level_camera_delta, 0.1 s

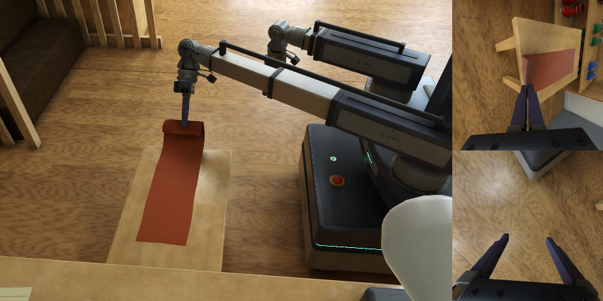R 186 865 1211, -1 100 0, -70 -1 -71, 80. L -134 813 937, -8 78 -62, -7 -62 -78, 3. Camera 1186, 0 71 71, 100 0 0

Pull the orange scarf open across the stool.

R500500500 L500523507520500496501
